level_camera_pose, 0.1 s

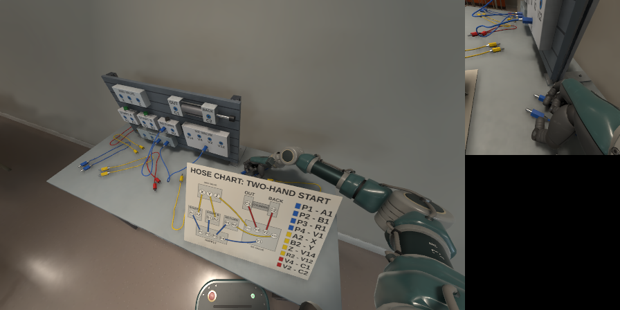R 79 600 407, -35 90 -27, -60 0 80, 14, tips 18 27 107, 17 67 108, 7 44 74, -10 41 66, -21 39 60. Base. Head 0 48. Camera 1379, 0 74 67, 100 0 0
R520650352465590473440500580014t500500500i500500500m500500500r500500500l500500500 B500500500 E500500

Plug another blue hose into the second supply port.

R519653351465590473440500580014r500500499
